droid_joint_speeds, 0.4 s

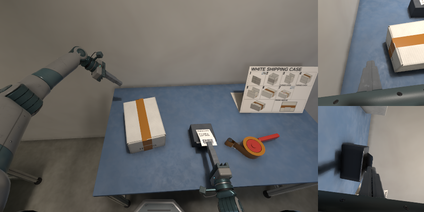R joints -37 5 -1 122 -32 -1 126, 429 -247 887, 99 4 -11, 11 0 99, 0. L joints 68 33 -66 50 104 -71 110, 793 241 967, 14 -60 -79, -97 -22 0, 0. Torso joints 824. Base. Head 0 50. Camera 131 1 1544, 64 0 -77, 0 -100 0

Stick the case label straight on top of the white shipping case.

[0.05, 0.13, -0.18, 0.24, 0.05, -0.34, -0.04, 1.00, 0.06, -0.07, -0.07, 0.05, -0.10, -0.14, -0.28, 0.88, 0.000, 0.000, 0.000, 0.000, 0.00, 0.00]
